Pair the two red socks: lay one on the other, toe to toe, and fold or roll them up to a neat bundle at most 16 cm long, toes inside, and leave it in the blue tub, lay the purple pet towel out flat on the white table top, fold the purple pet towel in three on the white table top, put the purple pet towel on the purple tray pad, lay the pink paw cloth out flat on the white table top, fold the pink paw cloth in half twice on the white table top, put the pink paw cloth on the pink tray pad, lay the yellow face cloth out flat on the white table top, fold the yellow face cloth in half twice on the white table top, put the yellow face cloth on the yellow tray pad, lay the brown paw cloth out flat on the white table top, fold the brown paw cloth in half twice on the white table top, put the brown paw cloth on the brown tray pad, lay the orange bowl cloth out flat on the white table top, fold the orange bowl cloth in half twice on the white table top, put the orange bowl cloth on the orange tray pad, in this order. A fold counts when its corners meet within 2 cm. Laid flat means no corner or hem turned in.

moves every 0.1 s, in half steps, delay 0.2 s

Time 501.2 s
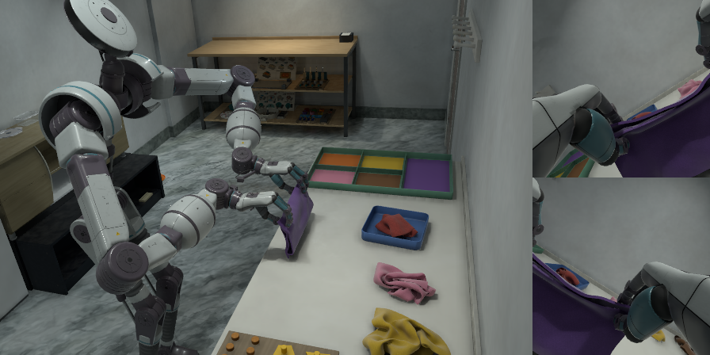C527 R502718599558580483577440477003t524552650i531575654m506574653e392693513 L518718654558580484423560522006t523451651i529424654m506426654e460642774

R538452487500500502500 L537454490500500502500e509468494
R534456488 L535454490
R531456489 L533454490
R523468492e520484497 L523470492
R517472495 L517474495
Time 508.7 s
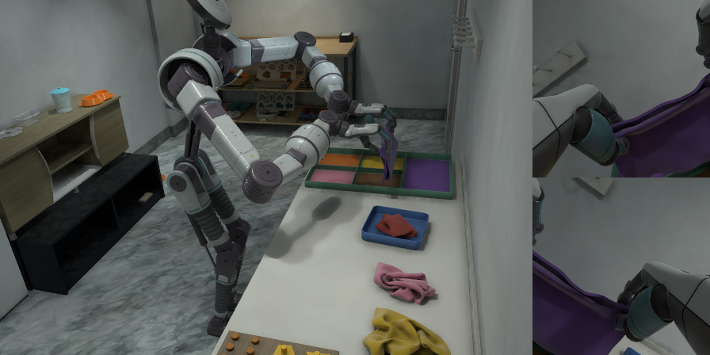C527 R605702691554583483579444476003t524552651i531575654m506574654e486686613 L621702746554582485421557524006t523451651i529425654m506426654e535629862

R560504518 L562504516e508496490
R562502516500500500500 L562504516498502502500
R561500514e540490532 L563500513
R561502512502500502500 L561504514
R560502508 L561506510e515496479
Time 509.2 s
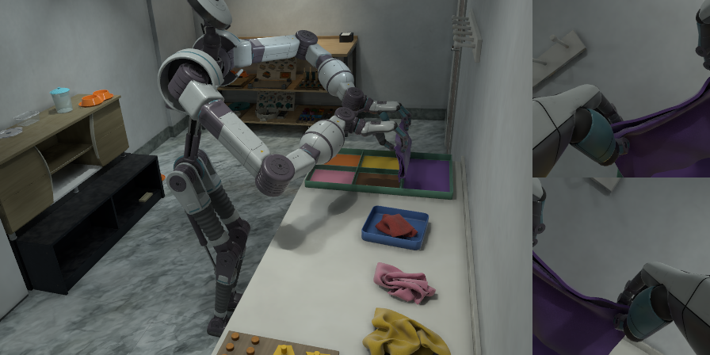C527 R620702695553583483579444476003t524552651i531575654m506574654e495686621 L636702750553583484420555524006t523451651i529425654m506426654e537628860

R560502508 L561502510500500500500
R560502506500502500500 L562500507
R560506504e532486533 L562504506500500502500
R560506504500500502500 L562506506500500502500
R561508502 L562508504502500502500
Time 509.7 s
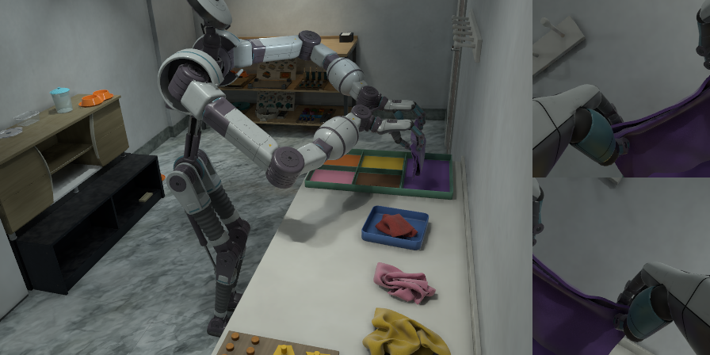C527 R637703698552584483580446475003t524552651i531575654m506574653e505683632 L654704752552584484420554525006t523451651i529425654m506426654e542628853

R561516502502500502500 L560516504503500504500e522500462
R560522498503500504500 L559520500501500504500
R560520496e529484536 L561520500500500502500
R558522496500500502500 L557522498500500502500
R552524497500500502500m500491497 L550522497500500502500
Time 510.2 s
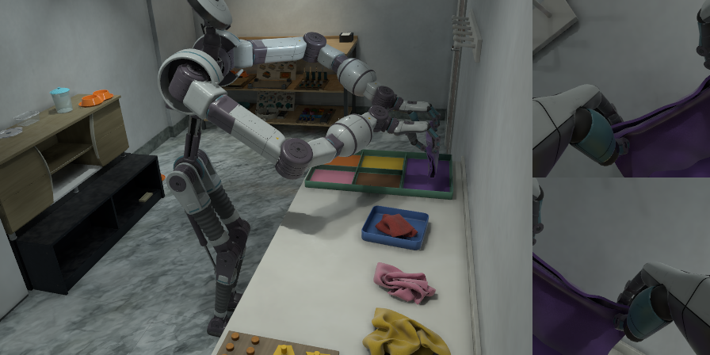C527 R653707698549586484582449474003t524552651i531575654m506574653e513679642 L670708753549586484418551526006t523451651i529425654m506426654e547629843

R542520497 L540522497e517508458
R530514497502500500500 L530514499502498502500
R516506497t501523490i499481493 L514504500
R504502497500500500500 L504500499500500500500
Lt502476490
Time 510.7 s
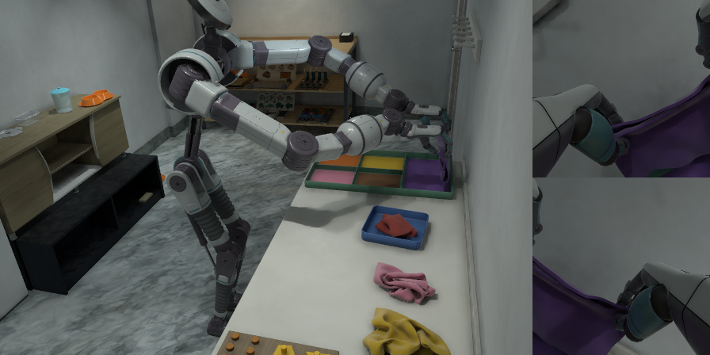C527 R663712698547587485583450473003t524551651i531575654m506574654e518677649 L680712752547587485417550526006t523451651i529425654m506426654e552630833

Rm500491496
Ri498481493
hold
Rt501524490m501491496
hold
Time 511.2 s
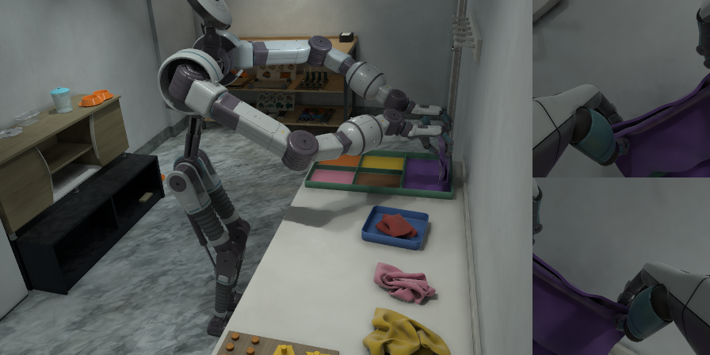C527 R663712698548587485583450474003t523551651i530575654m505573654e518677649 L680713753547587485417550526006t523451651i529425654m506426654e551631833

Rm501491496
Ri500480492
hold
hold
hold
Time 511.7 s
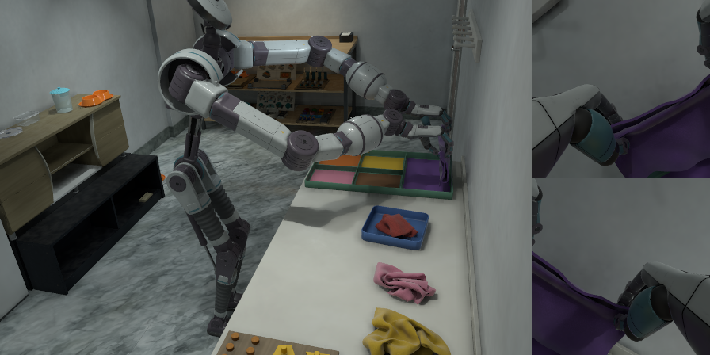C527 R663712698548587485583450474002t523551651i530575654m506573654e518677649 L680713752547587485417550526006t523451651i529425654m506426654e551631833

hold
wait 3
R508502497 L508500497
R517504493 L517502493
R525508490 L525508490
R524512488 L525514490
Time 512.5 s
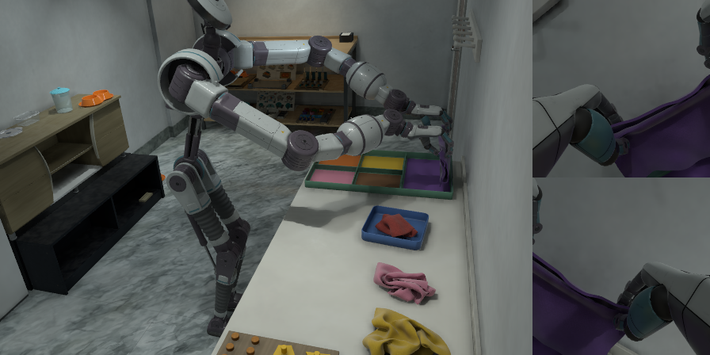C527 R664712697548587485583450474003t524551651i530575654m506573654e519676650 L681712752547587485417550526006t523451651i529425654m506426654e552631831

R517520493 L517522493
R508524497e503500508 L508526499
R496528503 L496528501
R488524502500500500500 L489524504
R477522506 L477520508500500502500
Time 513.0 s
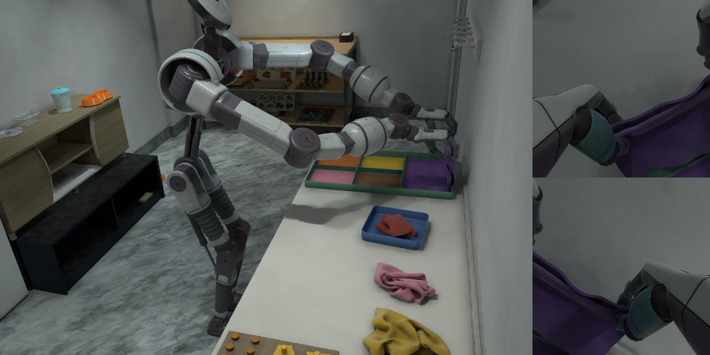C527 R669717696547587485583450474003t524551651i530575654m506573654e520676653 L685718750547587485417549526006t523451651i529425654m506426654e553637826

R469518509500500502500 L469516509
R467516510501500504500 L467512510500500502500
R469516509501500504500 L468518512501500504500
R471518509501500504500 L469520509501500504500
R471520509503500506500e490508488 L473522509503500506500
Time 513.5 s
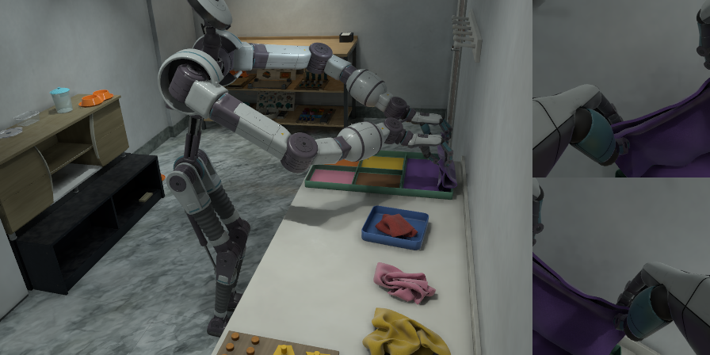C527 R662722698546588485583452473003t524551651i530575654m506573654e516681651 L678723752546588485417548526006t523451651i529425654m506426654e551638833

R475520506503500506500 L475520508503500506500
R479516506501500504500 L479514506501500504500e497488509
R481518505501500504500 L481518505501500504500
R487512504501500504500 L487512504501500504500
R494506501
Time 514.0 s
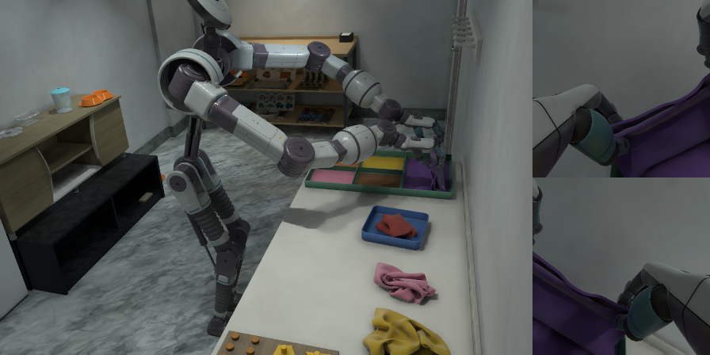C527 R655727700543589486585455473003t524551651i530575654m506573654e513684648 L671728754543589487415545527006t523451651i529425654m506426654e549638836

R498502500
L500500500
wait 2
R500500500
hold
L498498500
